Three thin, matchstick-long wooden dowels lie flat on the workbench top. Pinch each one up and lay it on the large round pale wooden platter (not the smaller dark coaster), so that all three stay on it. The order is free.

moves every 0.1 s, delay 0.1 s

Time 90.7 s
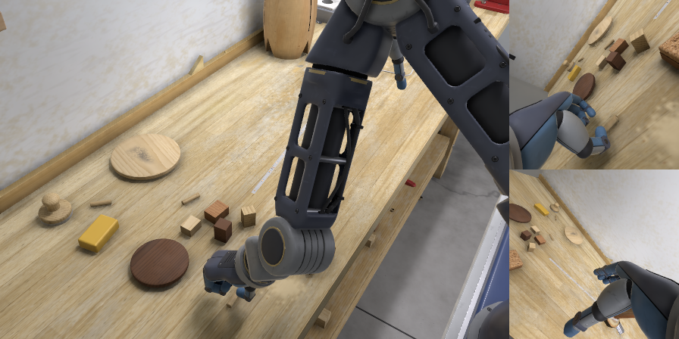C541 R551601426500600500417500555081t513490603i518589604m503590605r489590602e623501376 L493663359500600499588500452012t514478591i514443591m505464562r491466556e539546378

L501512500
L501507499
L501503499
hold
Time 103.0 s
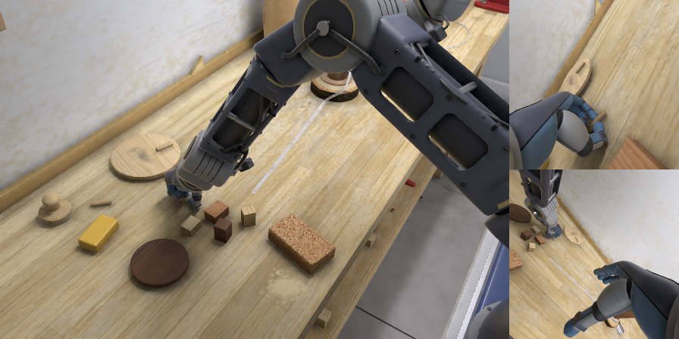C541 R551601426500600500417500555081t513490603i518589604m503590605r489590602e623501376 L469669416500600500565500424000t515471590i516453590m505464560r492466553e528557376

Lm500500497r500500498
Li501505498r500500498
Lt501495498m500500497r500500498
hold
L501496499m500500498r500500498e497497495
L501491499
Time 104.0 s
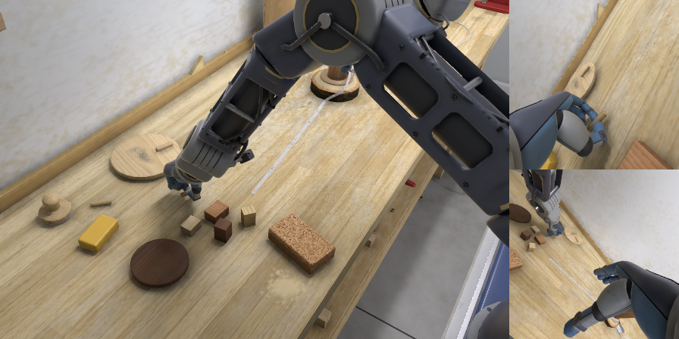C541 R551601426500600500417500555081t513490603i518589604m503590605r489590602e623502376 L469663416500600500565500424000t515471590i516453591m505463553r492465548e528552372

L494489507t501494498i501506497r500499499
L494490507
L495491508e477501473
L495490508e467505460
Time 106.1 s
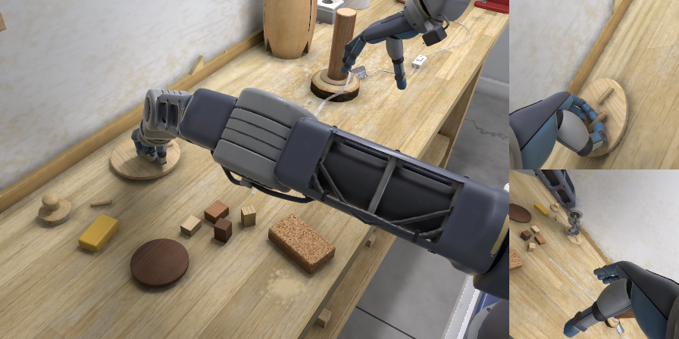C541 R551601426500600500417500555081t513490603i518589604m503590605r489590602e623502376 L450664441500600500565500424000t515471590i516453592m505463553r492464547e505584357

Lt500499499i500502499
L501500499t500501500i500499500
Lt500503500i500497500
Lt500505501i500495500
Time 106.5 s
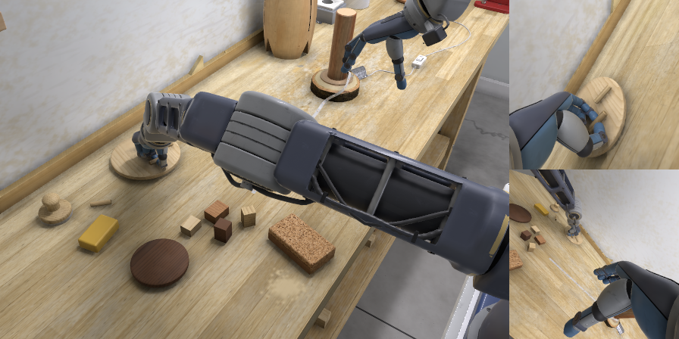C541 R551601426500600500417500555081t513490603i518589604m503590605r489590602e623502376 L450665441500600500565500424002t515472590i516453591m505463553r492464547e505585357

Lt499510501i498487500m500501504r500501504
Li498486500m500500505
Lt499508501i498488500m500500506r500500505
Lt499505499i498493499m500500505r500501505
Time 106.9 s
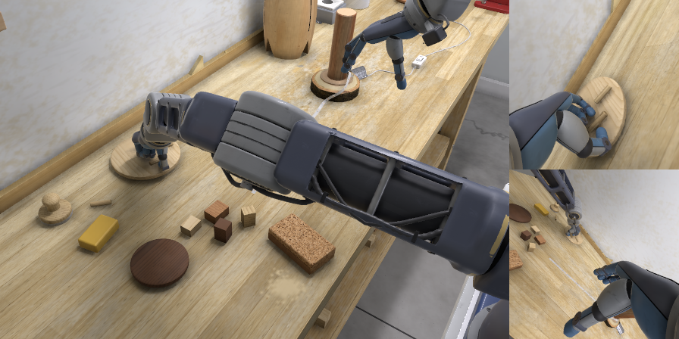C541 R551601426500600500417500555081t513490603i518589604m503590605r489590602e623502376 L450665441500600500565500424017t514481591i514440591m505463557r492465550e505585357

Lt500502500i499497500m500500505r500501505
L501497500t500498499i500502500m500500503r500501503
L500493500t501494499i501506500m500500499r500500499
L500487499t501492498i501508498m500500497
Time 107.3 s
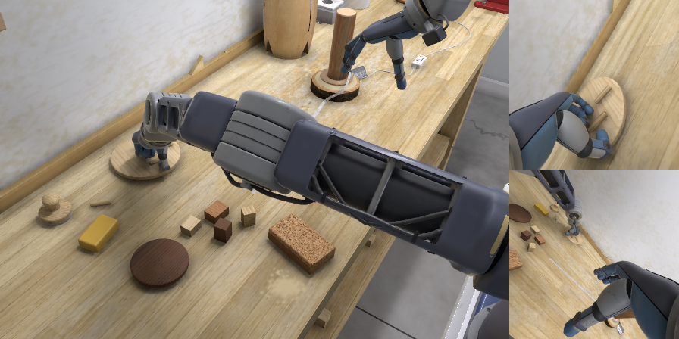C541 R551601426500600500417500555081t513490603i518589604m503590605r489590602e623502375 L450664441500600500565500424020t514483590i514437591m505463562r492466555e505585357

L498481496500499500500i501505499r500500497
L492478488500497500500t500503501i500499501m500500502r500500501
L484478478500496500500r500500502
L477484470500496500500
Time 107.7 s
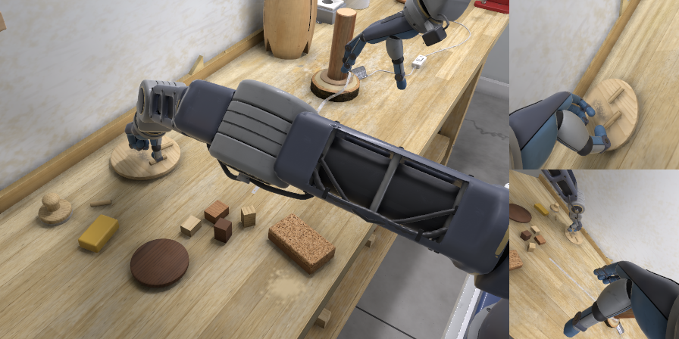C541 R551601426500600500417500555081t513490603i518589604m503590605r489590602e623502375 L447657437500600500567500426014t514479590i514442591m505463561r492466554e505580354

L472490464500495500500e492495478
L471494461500495500500e492498478
L471495462500495500500e492503478
L475497467500496500500e493506482
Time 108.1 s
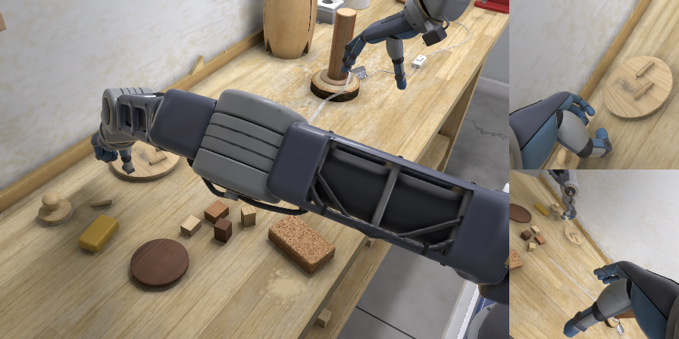C541 R551601426500600500417500555081t513490603i518589604m503590605r489590602e623501376 L434653421500600500573500431017t514482590i514440591m505463562r492466555e501577345

L480498473500497500500
L488498483500498500500
hold
hold
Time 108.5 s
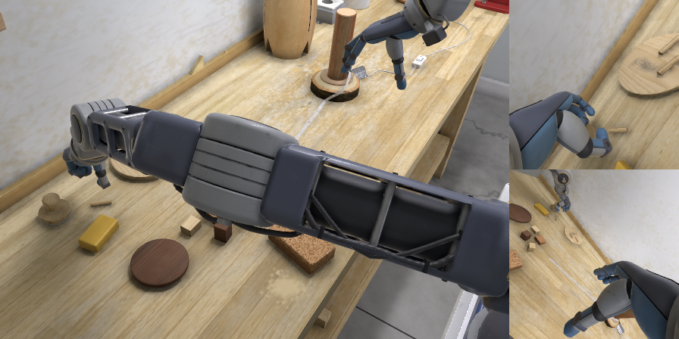C541 R551601426500600500417500555081t513490603i518589604m503590605r489590602e623502376 L427652412501600500575500434017t514482590i514440591m505463562r492466555e499579338

hold
L501508500
L501518500
L501524500500499500500
L501525499
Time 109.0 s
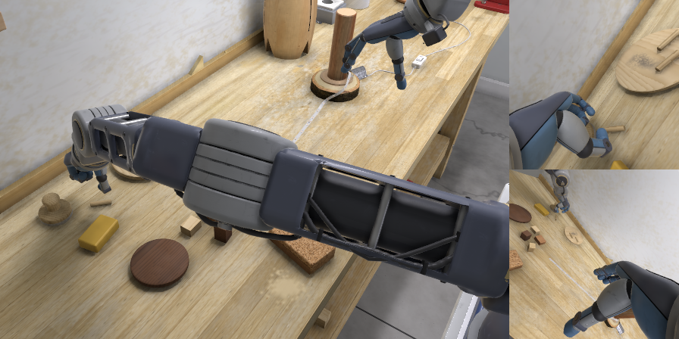C541 R551601426500600500417500555081t513490603i518589604m503590605r489590602e623502376 L427656412501600500575499434017t514482590i514440591m505463562r492466555e498582339

L502524499
L501519500
L501513500500499501500
L501508499
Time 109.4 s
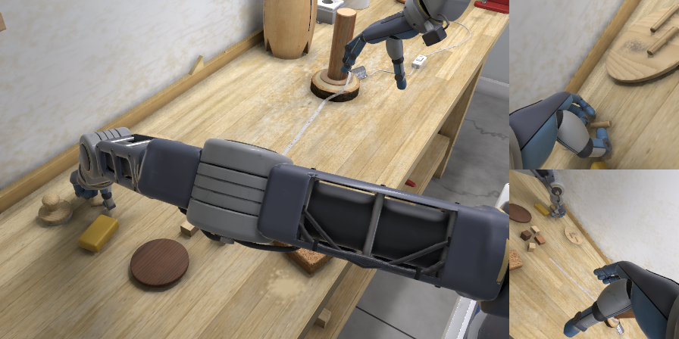C541 R551601426500600500417500555081t513490603i518589604m503590605r489590602e623502376 L427667412501600500576499435017t514482590i514440591m505463562r492466555e498589341

L501503499
hold
hold
Lt500495500i500504501
hold
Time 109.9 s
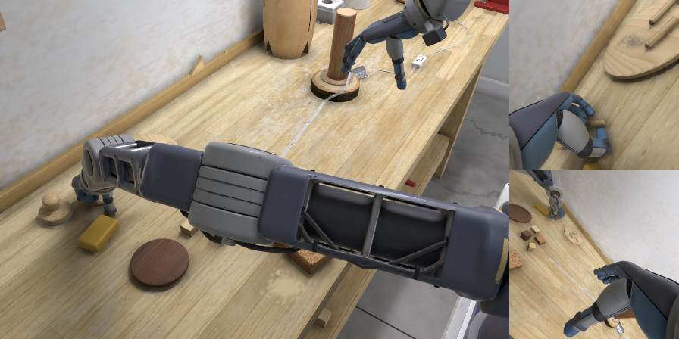C541 R551601426500600500417500555081t513490603i518589604m503590605r489590602e623502376 L427669412500600500576500435017t514482590i514441591m505463562r492466555e499590341

Li500504501
Lt500498500i500505500
L502501499t500498500
Lt500498500i500505500
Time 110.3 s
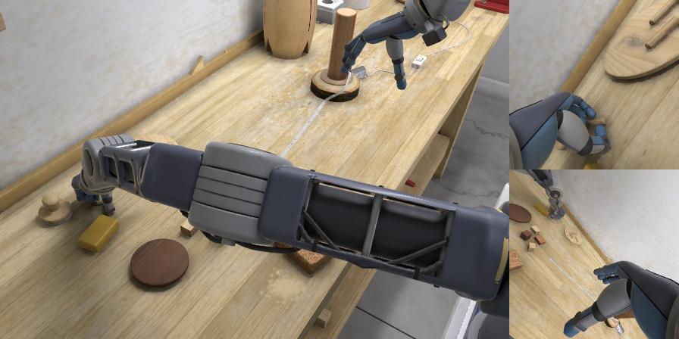C541 R551601426500600500417500555081t513490603i518589604m503590605r489590602e623502376 L427669412500600500576500435009t514477590i515446591m505463562r492466555e499590341

Lt500497500i500504501
Lt500497500i500504501
Lt500497500i500504501
Lt500497500i500505500
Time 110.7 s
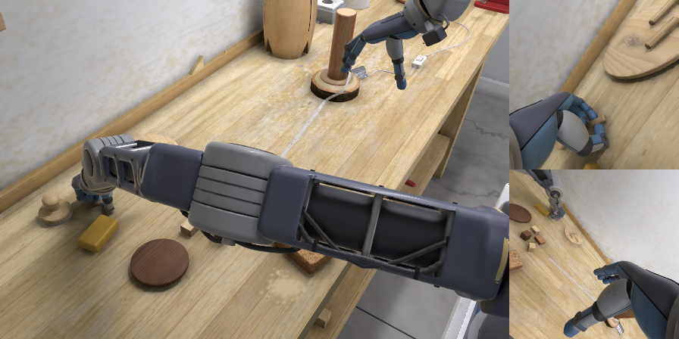C541 R551601426500600500417500555081t513490603i518589604m503590605r489590602e623502376 L427669412500600500576500435005t514474590i515450591m505463562r492466555e499590341

Lt500497500
Lt500500499i500501499
Lt501497498i501502498m500500498r500500499
Lt501495497i501505497m500500497r500500497
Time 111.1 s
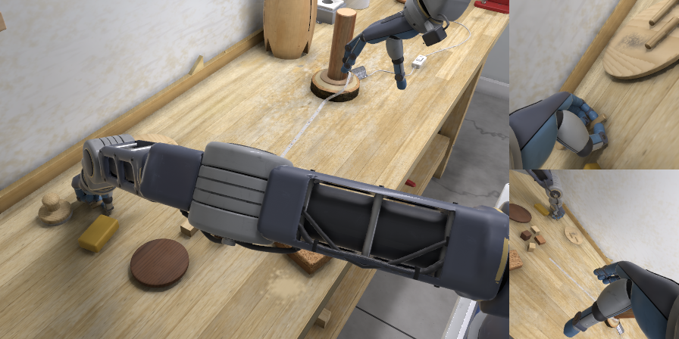C541 R551601426500600500417500555081t513490603i518589604m503590605r489590602e623502376 L427669412500600500576500435002t514472591i515453591m505463562r492466555e499590341

hold
Lt501494498i501505498m500500497
Lr500500498
Lm500500497r500500498
Li500505498r500500498
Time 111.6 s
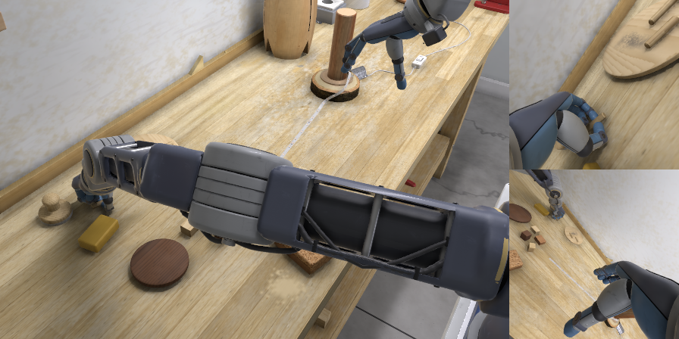C541 R551601426500600500417500555081t513490603i518589604m503590605r489590602e623502376 L427669412500600500576500435000t515471590i516453590m505463558r492466552e499590341

L501499500m500500497r500500498
L501496500
L501492499m500500498r500499498
L501483500
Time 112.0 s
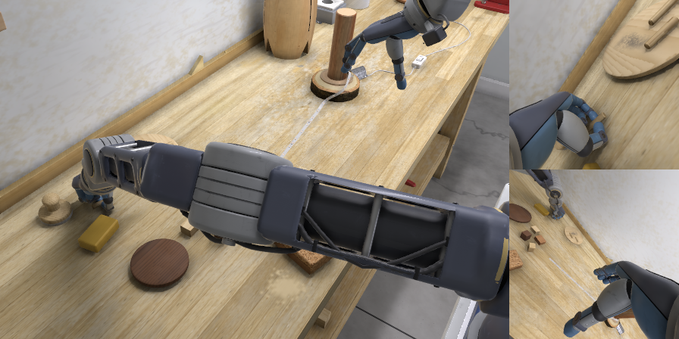C541 R551601426500600500417500555081t513490603i518589604m503590605r489590602e623502376 L427669412500600500576500435000t515471590i516454591m506463555r492466549e499590341

L502477502m500499498
L506471511
L511470523i501506498r500499499
L516478536
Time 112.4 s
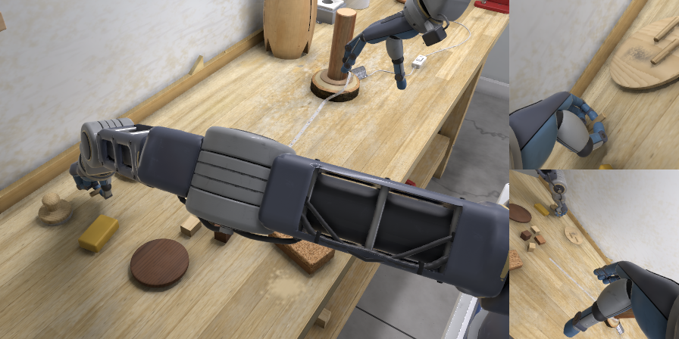C541 R551601426500600500417500555081t513490603i518589604m503590605r489590602e623502376 L428660414500600500576500435001t515471590i516454591m506462553r492465548e499584341

L519490543e513502536
L519502544
L517510538
L511516524
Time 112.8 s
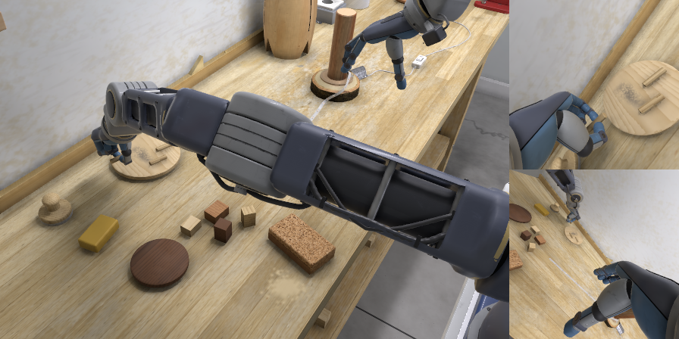C541 R551601426500600500417500555081t513490603i518589604m503590605r489590602e623501376 L435655432500600500576500435001t515471590i516454592m506462552r492464547e504584355

L506517512
L503511504
hold
hold
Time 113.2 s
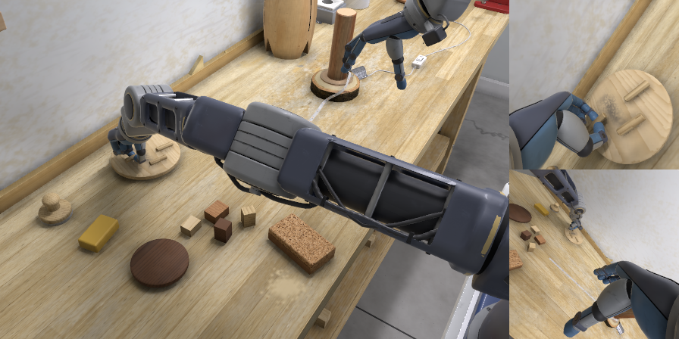C541 R551601426500600500417500555081t513490603i518589604m503590605r489590602e623501376 L438662439500600500576500435001t515471590i516454592m506462552r492464547e508592362

hold
L501499499
L501500499
L501502499
L501505499
L501505500
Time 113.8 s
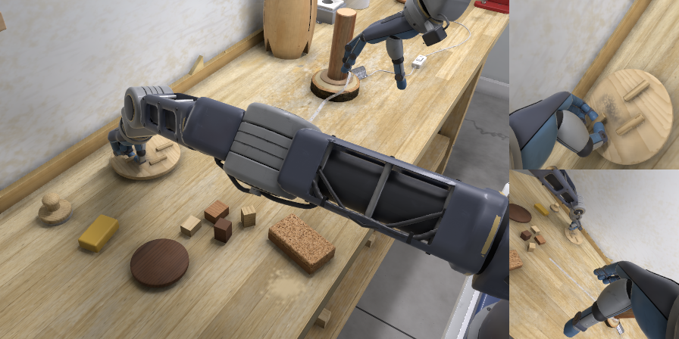C541 R551601426500600500417500555081t513490603i518589604m503590605r489590602e623501376 L438663439500600500576500435001t515471590i516454592m506462552r492464547e508592362

L501504500t500496498i501504497
L501502500t500499499i500502499
L501501499t500501500i500499500
Lt500503500i499497500
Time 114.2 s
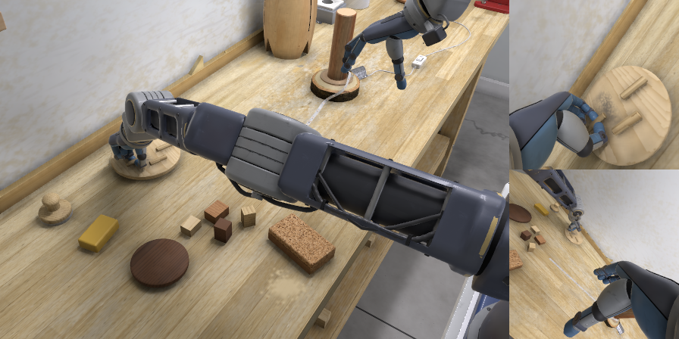C541 R551601426500600500417500555081t513490603i518589604m503590605r489590602e623501376 L438665439500600500576500435002t515472590i516454591m506462552r492464547e508594362

Lt500505500i499495500
Lt499510500i498486500m500501504r500501504
Lt499507500i498485500m500502506
Lt499503501i498487500m500501507r500501505
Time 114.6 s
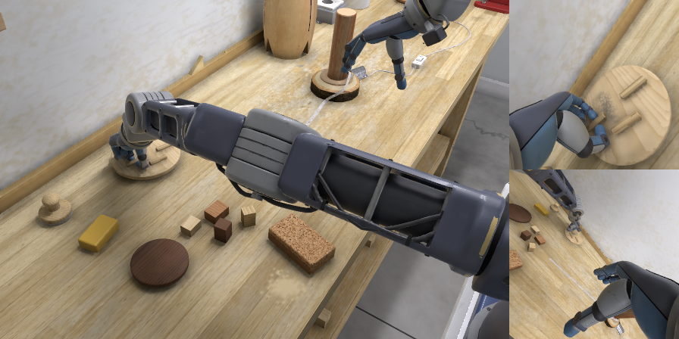C541 R551601426500600500417500555081t513490603i518589604m503590605r489590602e623501376 L438665439500600500576500435010t515478590i515448591m506463553r492465548e508594362

Lt500499500i499492500m500500505r500501504
L501498500t500499500m500499504r500501504
L501495500i500499500
L501491499t500497499i500505499m499500500r500500501
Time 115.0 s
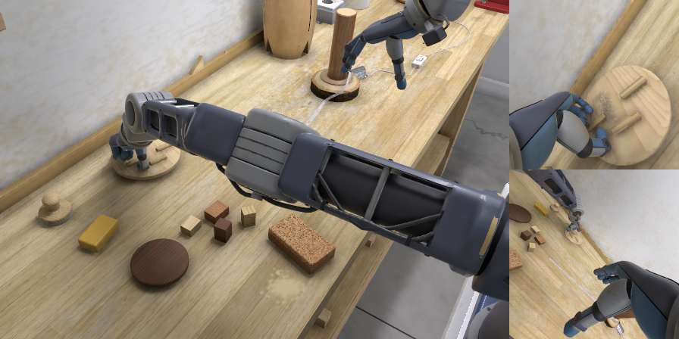C541 R551601426500600500417500555081t513490603i518589604m503590605r489590602e623501376 L438665439500600500576500435019t514481590i513435591m506463561r492466554e508594362

L501484498t500494499i501508499m500500497r500500497
L503478497t501495500i501507500r500500497
L509471492t501504509i499496509m500500499r500500499
L515466487t501520515i498479515m500500502r500500502
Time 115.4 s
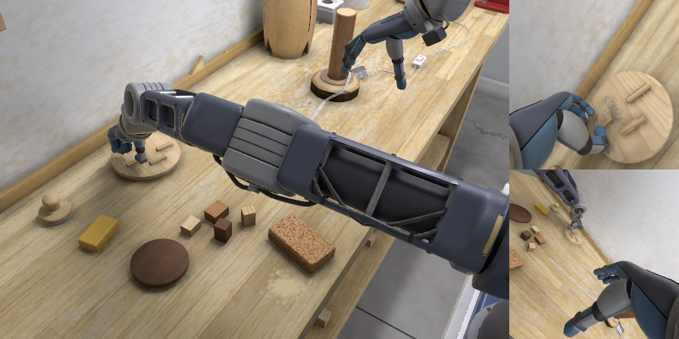C541 R551601426500600500417500555081t513490603i518589604m503590605r489590602e623501376 L439659439500600500576500435011t514476590i514441590m505463559r492466553e507588360

L521465482t500531512i499474512m500500503r500500503
L525469479t499527504i500479503e505445480
L523474480t498516499i501490499
L518481485
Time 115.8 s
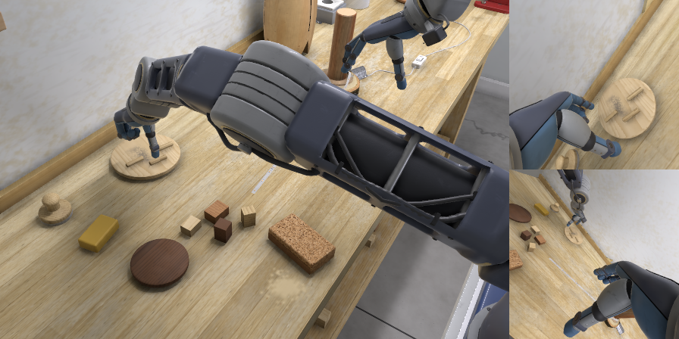C541 R551601426500600500417500555081t513490603i518589604m503590605r489590602e623501376 L447645432499600500576500435053t515504605i512414605m505463562r492466555e507565351

L510490492
hold
hold
hold
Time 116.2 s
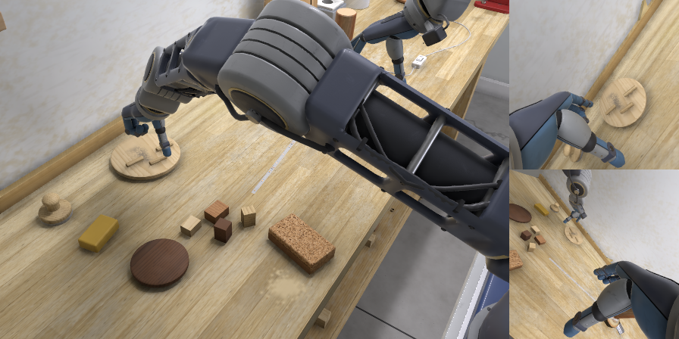C541 R551601426500600500417500555081t513490603i518589604m503590605r489590602e623501376 L451640428500600500576500435061t513510603i513411604m505463562r492466555e509556348

hold
hold
hold
hold
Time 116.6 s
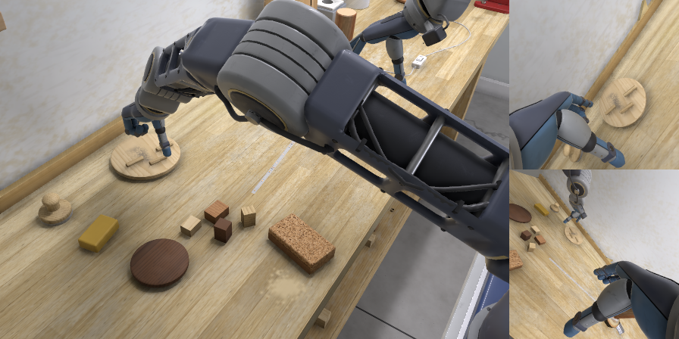C541 R551601426500600500417500555081t513490603i518589604m503590605r489590602e623501376 L451640428500600500576500436061t513510603i513411604m505463562r492466555e509556348

hold
hold
hold
hold
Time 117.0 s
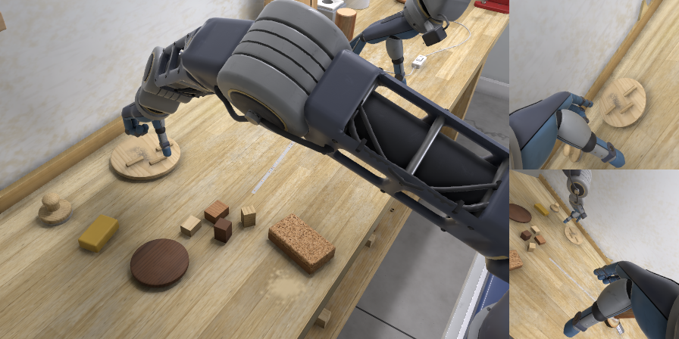C541 R551601426500600500417500555081t513490603i518589604m503590605r489590602e623501376 L451640428500600500576500435061t513510603i513411604m505463562r492466555e509556348

done
